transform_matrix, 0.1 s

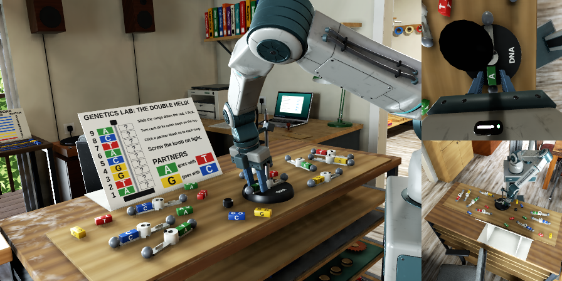R 496 -120 45, -11 -24 -97, -91 41 0, 36. Camera 182 803 401, 43 -88 -22, -90 -43 -6
matrix: -0.398 -0.911 -0.108 0.496 -0.879 0.412 -0.239 -0.120 0.262 0.000 -0.965 0.045; gripper: 0.036

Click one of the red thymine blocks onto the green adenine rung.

matrix: -0.396 -0.912 -0.108 0.496 -0.880 0.410 -0.239 -0.120 0.262 0.000 -0.965 0.048
